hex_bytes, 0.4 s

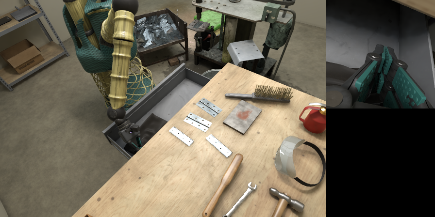R -214 882 452, 44 67 -60, -73 -11 -67, 1. Camera 1673, -10 77 63, 99 13 0

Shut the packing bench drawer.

8198078428057FA804DAF
